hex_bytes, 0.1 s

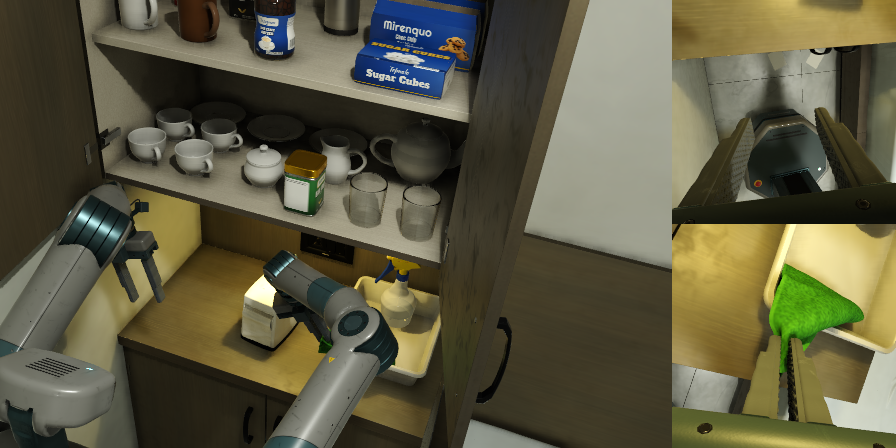R 51 1158 1185, 39 90 17, 92 -38 -13, 8. L -372 1069 1196, 26 96 -10, 93 -27 -25, 62. Camera 1313, 4 57 82, 100 -7 0

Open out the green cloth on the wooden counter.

7AC79478E8037F6747F2480C7CA9047E57EE7717DB
